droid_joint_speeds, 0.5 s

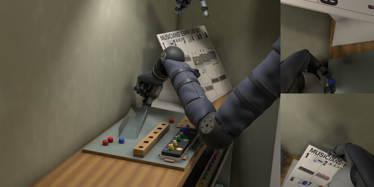R joints 106 9 -75 86 -112 99 -107, 551 46 344, 0 0 -100, 100 0 0, 96, tips 15 -12 123, 21 106 124, 4 106 125, -13 107 122, -28 104 102. L joints 30 22 -23 101 -159 77 166, 613 195 37, 23 26 -94, -83 56 -5, 4, tips 15 -32 124, 16 -58 126, 6 -44 69, -10 -41 61, -21 -40 55. Torso joints 664. Camera -274 1198 446, 65 -71 -27, -74 -68 3

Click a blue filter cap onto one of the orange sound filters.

[0.00, 0.00, 0.00, 0.00, 0.00, 0.00, 0.00, 0.00, 0.000, 0.000, 0.000, 0.000, 0.000, 0.000, 0.000, 0.000, 0.000, 0.000, 0.000, 0.000, 0.000, 0.000, 0.000, 0.00, 0.12, 0.06, 0.20, 0.17, 0.14, -0.01, 1.00, 0.000, 0.000, 0.000, 0.000, 0.000, 0.000, 0.000, 0.000, 0.000, 0.000, 0.000, 0.000, 0.000, 0.000, 0.000, 0.001]
